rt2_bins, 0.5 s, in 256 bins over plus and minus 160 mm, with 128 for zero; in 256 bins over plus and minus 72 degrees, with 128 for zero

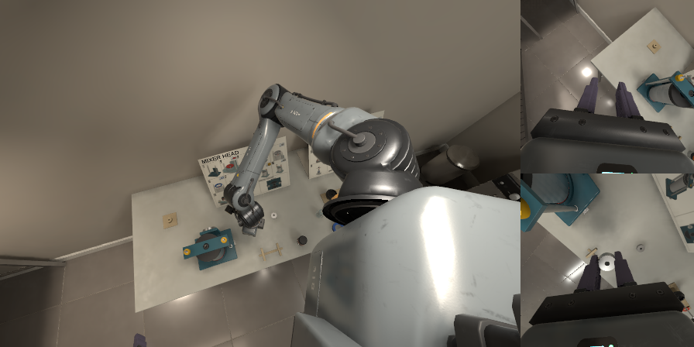R 242 -218 207, 0 0 -100, 0 -100 0, 28. L 470 197 344, 55 -21 -81, -36 -93 0, 34. Camera 174 -61 1049, 10 -43 -90, -97 -22 0

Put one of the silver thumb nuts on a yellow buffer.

0 184 171 184 128 128 128 255 128 128 128 128 128 128 162
